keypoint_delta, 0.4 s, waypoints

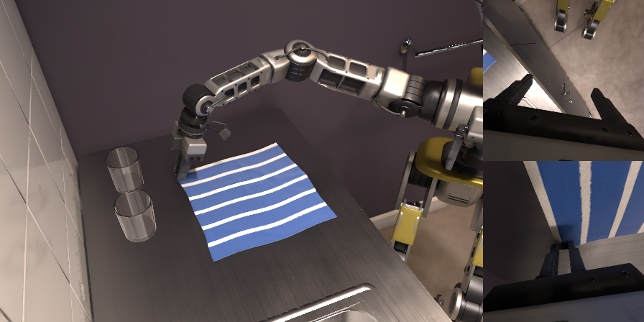R -177 712 775, -31 94 -15, 42 0 -91, 19. L 445 536 570, 0 100 0, 91 0 -41, 110. Camera 1637, -2 66 75, 100 3 0

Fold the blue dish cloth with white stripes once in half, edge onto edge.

R503502493508500487495500515 L500500500
